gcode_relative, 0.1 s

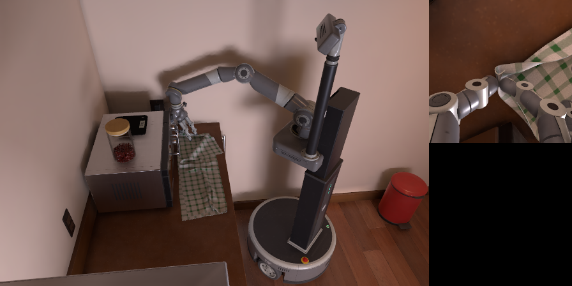R 703 323 969, 0 0 -100, -98 -18 0, 1, tips 0 -15 175, 30 100 174, 0 9 177, -30 100 173. Camera -479 1373 2166, 50 -58 -64, -77 -64 -1

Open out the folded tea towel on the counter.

G91 G1 X-0.3 Y-0.7 Z-2.2 A0.0 B0.0 C0.0 S0.0
